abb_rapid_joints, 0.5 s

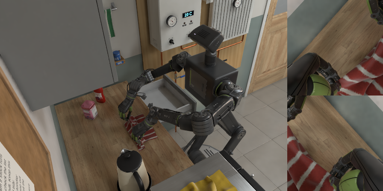R joints 48 38 -43 109 43 -81 31, 526 -155 980, 2 1 -100, 95 31 2, 0, tips 17 46 121, 20 59 125, 4 56 124, -13 54 122, -28 55 109. L joints 101 26 -114 104 54 -54 78, 529 38 979, 4 -1 -100, -96 28 -4, 0, tips 15 -44 122, 19 -57 125, 3 -56 125, -13 -51 122, -27 -53 109. Torso joints 466. Base. Camera 798 879 2002, -28 -73 -62, -90 43 -9
T_ROB_R: MoveAbsJ [47.9,38.0,-43.5,109.0,42.6,-81.3,30.8], vmax, fine, tool0;
T_ROB_R: g_MoveTo 0.0;
T_ROB_R: Set_thumb [16.7,46.1,121.1];
T_ROB_R: Set_index [20.3,58.8,124.7];
T_ROB_R: Set_middle [3.8,56.0,123.9];
T_ROB_R: Set_ring [-12.8,53.7,122.0];
T_ROB_R: Set_little [-27.5,55.1,109.0];
T_ROB_L: MoveAbsJ [101.3,26.2,-114.1,103.7,54.0,-54.0,78.5], vmax, fine, tool0;
T_ROB_L: g_MoveTo 0.0;
T_ROB_L: Set_thumb [15.2,-43.6,122.3];
T_ROB_L: Set_index [18.9,-56.9,124.9];
T_ROB_L: Set_middle [3.1,-56.3,124.8];
T_ROB_L: Set_ring [-12.8,-51.3,121.8];
T_ROB_L: Set_little [-27.2,-52.8,109.3];
Set_torso [466.3];
Set_base [0.0,0.0,0.0];

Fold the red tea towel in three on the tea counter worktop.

T_ROB_R: MoveAbsJ [47.8,37.5,-43.8,107.3,42.0,-80.1,30.0], vmax, fine, tool0;
T_ROB_R: Set_thumb [18.9,65.5,110.9];
T_ROB_R: Set_index [19.8,43.2,118.5];
T_ROB_R: Set_middle [4.4,50.2,121.2];
T_ROB_R: Set_ring [-12.8,53.6,122.0];
T_ROB_R: Set_little [-27.6,55.4,109.0];
T_ROB_L: MoveAbsJ [100.5,25.7,-114.3,101.7,54.4,-53.1,77.3], vmax, fine, tool0;
T_ROB_L: g_MoveTo 0.3;
T_ROB_L: Set_thumb [18.5,-67.5,110.3];
T_ROB_L: Set_index [19.6,-41.3,118.7];
T_ROB_L: Set_middle [4.0,-48.0,120.8];
T_ROB_L: Set_ring [-12.8,-51.2,121.8];
T_ROB_L: Set_little [-27.1,-52.8,109.3];
